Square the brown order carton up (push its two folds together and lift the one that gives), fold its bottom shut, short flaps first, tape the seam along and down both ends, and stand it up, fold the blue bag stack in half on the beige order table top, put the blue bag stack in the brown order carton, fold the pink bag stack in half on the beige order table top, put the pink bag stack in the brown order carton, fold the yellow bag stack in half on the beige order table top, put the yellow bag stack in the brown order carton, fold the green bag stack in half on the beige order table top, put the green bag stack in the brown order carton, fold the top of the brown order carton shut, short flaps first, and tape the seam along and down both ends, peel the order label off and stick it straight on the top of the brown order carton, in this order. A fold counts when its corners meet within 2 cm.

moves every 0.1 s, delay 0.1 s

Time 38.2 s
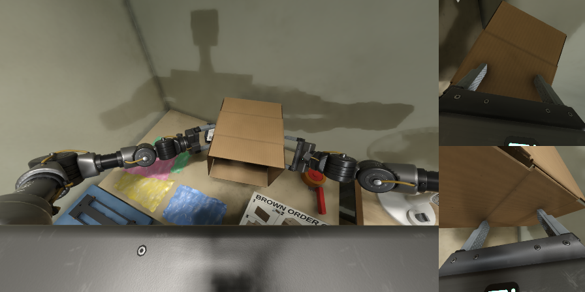C555 R559632343439548563516430569100e650565276 L491632361588517544507403523100e377600300 E500556

B500500517
B500500516
B500500515
B500500514
B500500512
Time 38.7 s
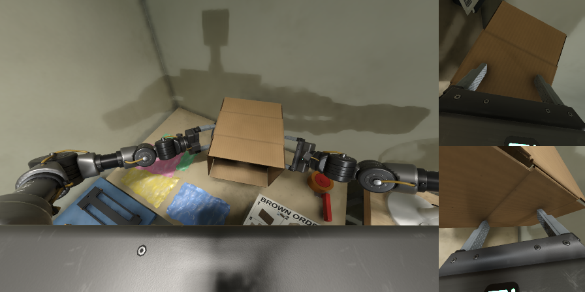C555 R559632343439548563516430569100e650565276 L491632361588517544507403523100e377600301 E500556

B500500509
B500500506
B500500504
hold
B500500503
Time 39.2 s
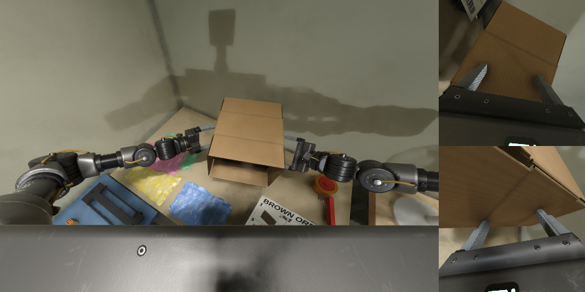C555 R559632343439548563516430569100e650565275 L491632361588517544507403523100e377600301 E500556

B500500506
B500500510
B500500513
B500500516
B500500517
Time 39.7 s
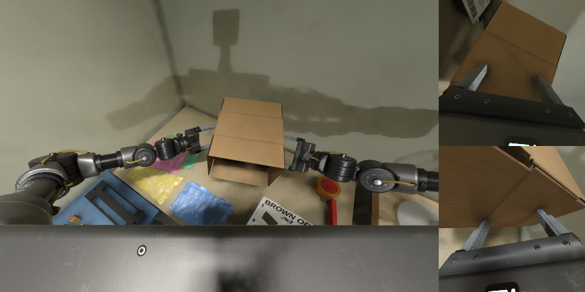C555 R559632343439548563516430569100e650565276 L491632361588517544507403523100e377600301 E500556

B500500517
B500500515
B500500514
B500500511
B500500508
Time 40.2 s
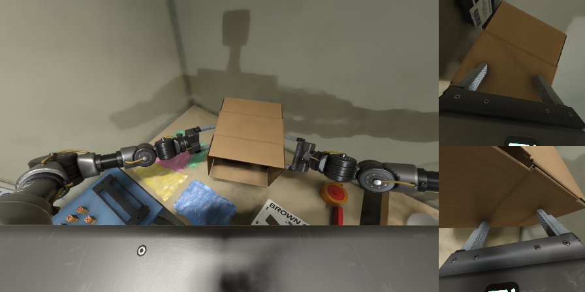C555 R559632343439548563516430569100e650565276 L491632361588517544507403523100e377600301 E500556

hold
hold
hold
R494488499498501503500 L507488495496502499500
R494478497495501504500 L507478494493502500500
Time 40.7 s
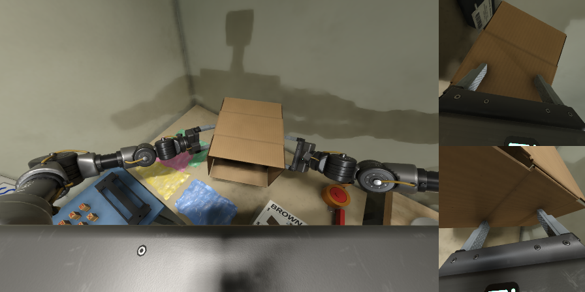C555 R559632343439548563516430570100e650565275 L491632360588518544507403524100e377599302 E500556

R493471496493501504500 L506471494492503500500
R492472495492501504500 L506473493491503500500
R492476494489502505500 L507476493488503501500
R493482492486502507500 L508481492485504502500
R493486491485503507500 L508485491483505503500
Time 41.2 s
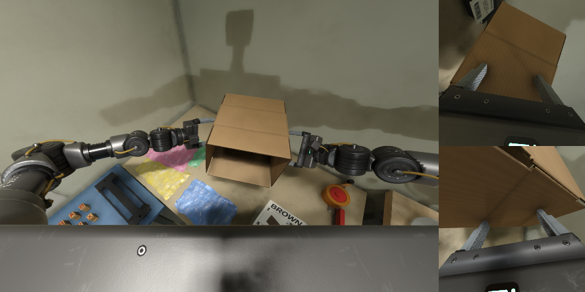C555 R559621339439556556521443580100e653556271 L491621359588528539512409539100e374588307 E500556

R493490491485503507500 L507489491483504503500
R493495492485503507500 L507495491483504503500
R493501492484503507500 L507501491483504503500
R493508492484504507500 L507508492483504503500
R493513492484504507500 L507513492483503504500e513490514
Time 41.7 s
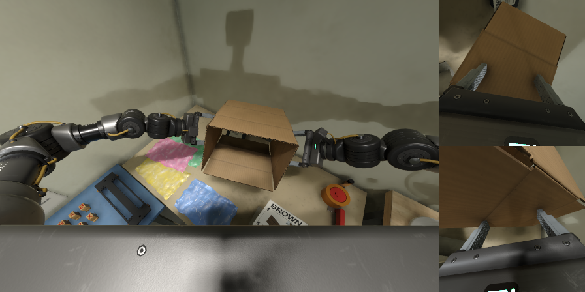C555 R558619334435564541529470591100e653554272 L492619356586545524522425563100e376579314 E500556

R493515493485504508500 L507514492483503504500
R493513493485504508500 L507511492483503504500
R494505493485504508500 L508504492483503504500
R493499494485504507500 L508498493483503504500
R493503494485504507500e497499509 L507502493483503504500
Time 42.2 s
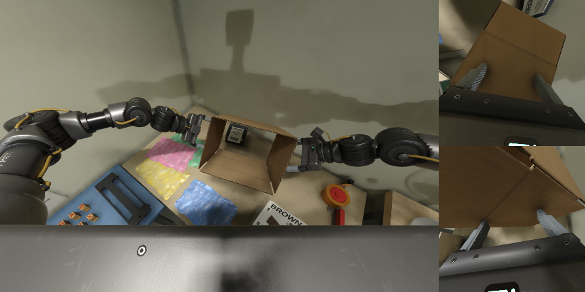C555 R557624328430566526535500594100e652554275 L492625354581558505531448580100e382573320 E500556

R493512495485504508500e496503511 L507511494483503504500
R493518495485504508500 L508518494484502504500
R494519496485505508500 L508519495484502505500
R494518495485505508500 L508518495484502505500
R494517496485505508500 L508516495484502505500
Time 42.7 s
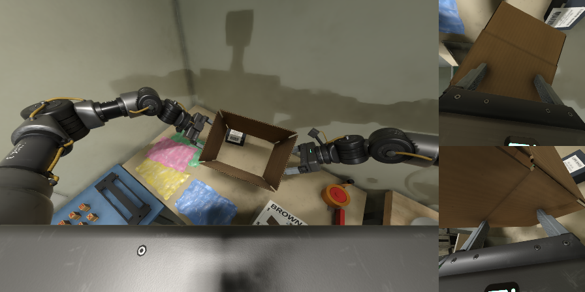C555 R556632324423563511537530588100e650557279 L492632353574565484539476589100e393572326 E500556

R493518495485504507500 L508517495484502506500
R493520496485504507500 L508519496484502506500
R493526497485505508500 L508525496484502506500
R494531498485505508500 L508531496484502506500
R494530498485505507500 L508530497484502507500
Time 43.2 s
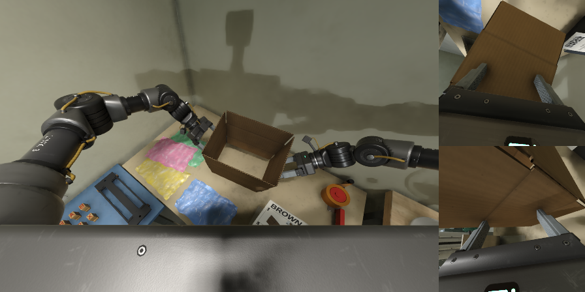C555 R556643321416554498535557574100e647565285 L493643352565566463545506589100e412572333 E500556

R494525499486504507500e489519514 L508525498485501506500
R494519500492504504500 L507518498491500504500
R494514501497503501500 L507514497
R494511501 L506510495
R495511501 L506508495
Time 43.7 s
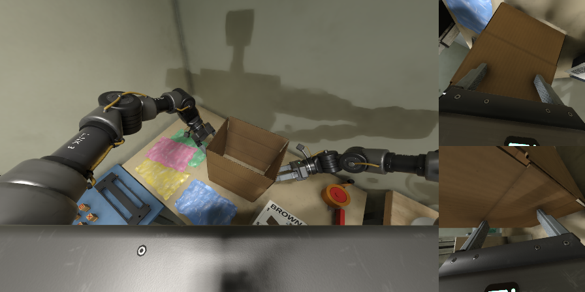C555 R555652320411546493532571563100e643571289 L493653353559565452545523586100e427575335 E500556

L507505497
hold
hold
hold
R498502500500500500500 L504501497
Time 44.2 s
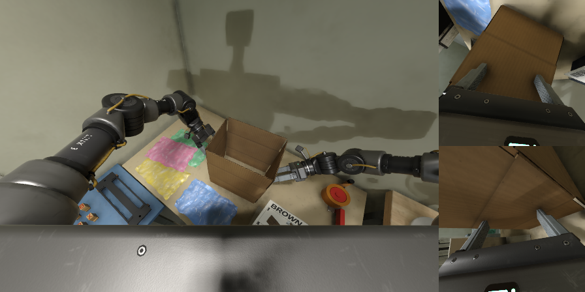C555 R555654321412547494533571563100e643571289 L493654353559565452545524586100e428575335 E500556

R501502498 L501501499
R506502496 L496501502
R511500493500500500460 L491498505499499500500
R510492495504500497460 L487481506499495503500
R505484497509499493460 L485463505500491506500
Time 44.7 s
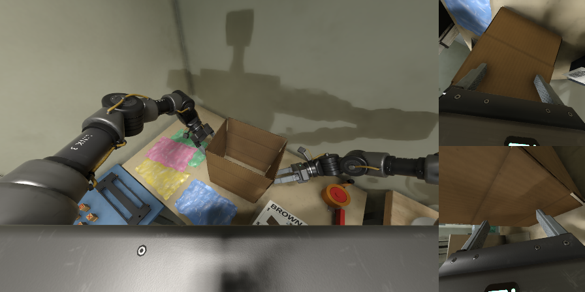C555 R558653318412548495534569564083e644570285 L490652354560565452542525587100e424574334 E500556

R501480499511499492460 L484452504501488508500e447474497
R500479500511499492460 L485450504502486509500
R501480500511499492460 L490451501501483510500
R503480501511499491460 L496451499501480512500
R504481500511499492470 L499452497501478515500
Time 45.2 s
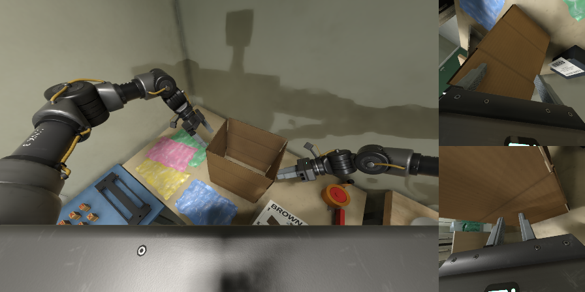C555 R559644319420560504542549576015e650561279 L485627356558576471512528595100e401563332 E500556

R504480500511499492500 L501453495501476516500
R503480500511499492500 L503458493501475516500e498469502
R502479501511499492500 L506466491502475516500e507460505
R502479501511499492500 L511477488502475516500e519454506
R502480501511499492500e504489489 L516489484501475516500e531452507
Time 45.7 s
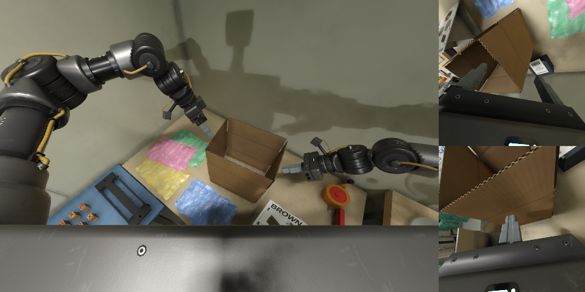C555 R561632319430569516546527585000e653555272 L487608352541591496463521590100e402544333 E500556

R504480500511499492500 L520498481501475516500e545458508
R503479501511499492500 L521502480501475516500e557458506
R503480500511499492500 L521505478501474516500e564461502
R502480501511499492500 L519502481501476515500e566465497
R501487500 L512502487501485510500e545480496
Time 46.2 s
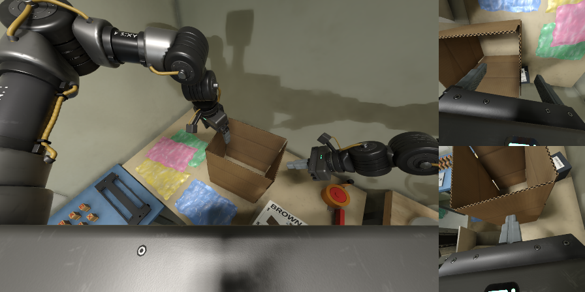C555 R562623319439574529546503589000e654552267 L497609342513599510424503565100e429524335 E500556

R500495500502500498500 L504500495501494504500
hold
hold
hold
hold
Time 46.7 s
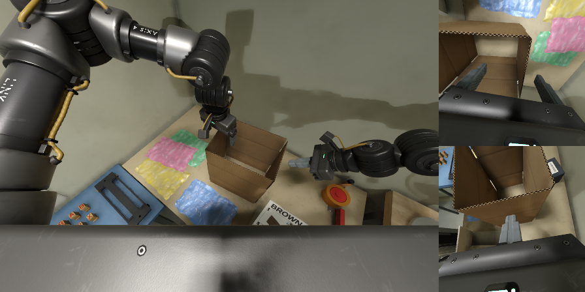C555 R562621319441575531546500589000e655551266 L498609341509599512421500561100e435522334 E500556

hold
L502500499
hold
L499500500
hold
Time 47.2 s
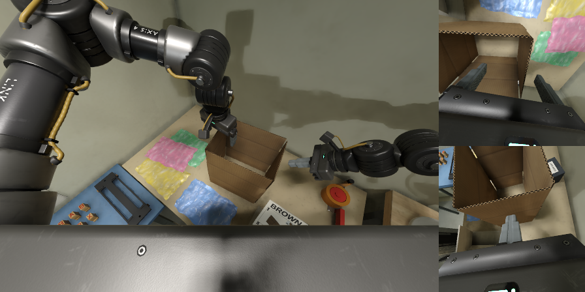C555 R562621319441574531546500589000e654551266 L498609341509599511421500561100e434522334 E500556

hold
R497500501 L500514499499499501500
R494500503 L499528499
R492500505500499500500 L500533499
R491500506 L501526500
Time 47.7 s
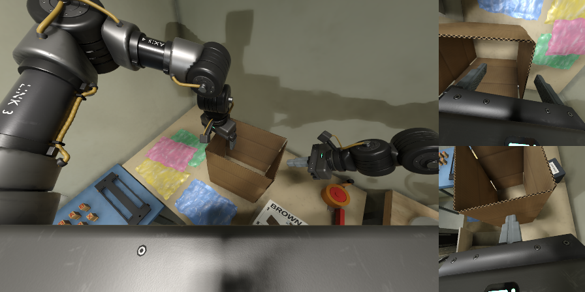C555 R560621320440574531546500589000e653551270 L498617340508599510420500560100e435528336 E500556

R490501506 L506517497
R489503505 L510509493
R485504506 L515504491
R482504509 L517504490
R478507512 L518506491
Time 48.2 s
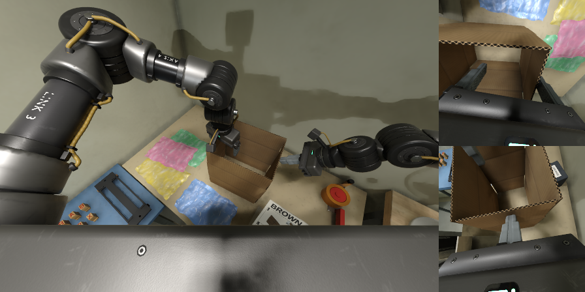C555 R553623324440574530546500589000e650552280 L503622338508599511420499560101e442533337 E500556

R476512513 L518508491
R477518512 L519510491
R481523510 L519512490e518507498
R488525506 L518515491
R495524503e492512511 L517517491
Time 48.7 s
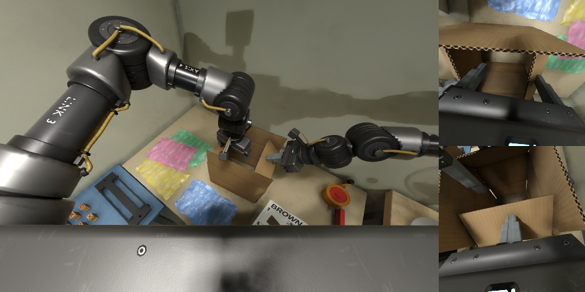C555 R543631329440574531546500589000e643558293 L512627333507599511420499560101e453536335 E500556

R500522500 L515520492
R501517500 L513521494
R502511499 L510522495
R503503499500498498500 L508520496
R509487499501488495500 L504513498
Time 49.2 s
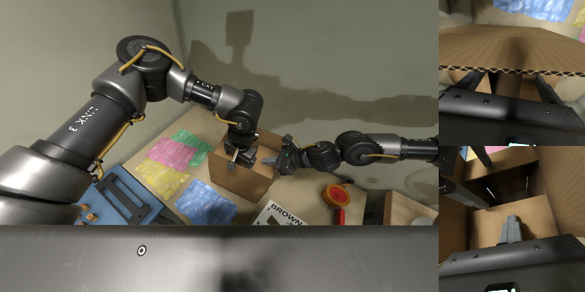C555 R543637329440574530545500589000e642561294 L518637330507599511420499560101e459544334 E500556

R516472499502477492500 L502506499
R519464500503471490500
R517465501503469490500
R513468505503468490500e489463515
R510471510503468489500e483464523
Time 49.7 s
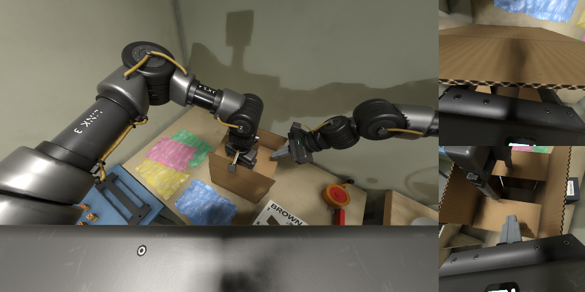C555 R550621330443582506498491600000e641545296 L518638330507599511420499560100e459545335 E500556

R507475514503469489500e476467528
R504478516503469489500
R503482517502469489500
R501486519502469490500
R499492521503469490500
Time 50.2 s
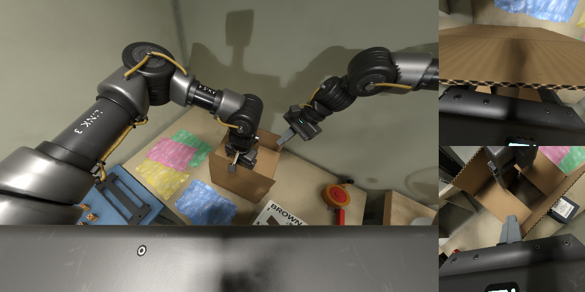C555 R553611338463591484445492583000e626530311 L518638330508599511420499560100e459545334 E500556

R497497523503469490500
R497502525503469489500e446477531
R496504525503471490500
R497503516503482493500
R499501506501492497500
